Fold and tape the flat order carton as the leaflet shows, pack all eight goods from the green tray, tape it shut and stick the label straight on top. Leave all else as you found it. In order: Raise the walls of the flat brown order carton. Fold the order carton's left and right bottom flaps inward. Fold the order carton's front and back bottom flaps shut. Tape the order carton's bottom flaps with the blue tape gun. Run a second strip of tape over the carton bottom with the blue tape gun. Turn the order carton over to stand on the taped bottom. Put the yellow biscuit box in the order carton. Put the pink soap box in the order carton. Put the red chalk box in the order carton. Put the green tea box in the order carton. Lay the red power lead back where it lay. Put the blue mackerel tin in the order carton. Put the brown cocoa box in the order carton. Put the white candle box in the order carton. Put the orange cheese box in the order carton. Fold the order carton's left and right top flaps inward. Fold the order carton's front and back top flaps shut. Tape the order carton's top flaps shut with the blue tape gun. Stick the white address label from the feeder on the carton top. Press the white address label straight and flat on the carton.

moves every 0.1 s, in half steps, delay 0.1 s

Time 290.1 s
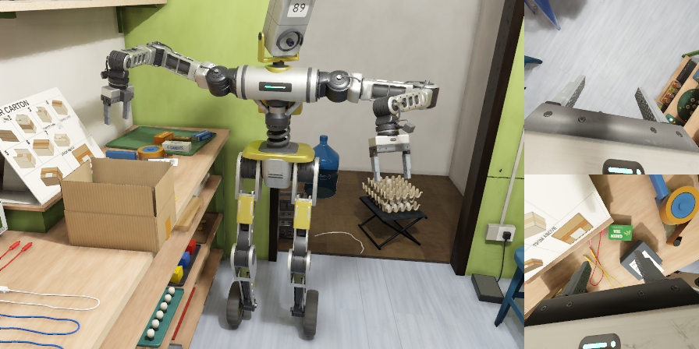C523 R366606623481598509543500590077e389556693 L596626549511591460404499471090e635578623

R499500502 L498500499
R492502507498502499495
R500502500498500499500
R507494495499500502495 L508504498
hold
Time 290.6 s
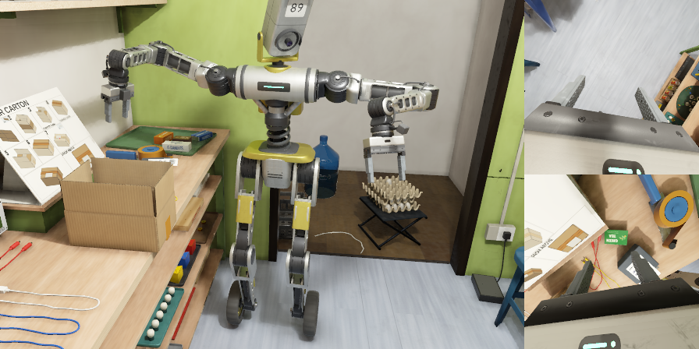C523 R363606633482598510550500587062e390555698 L588626544508591459403499478090e633579618

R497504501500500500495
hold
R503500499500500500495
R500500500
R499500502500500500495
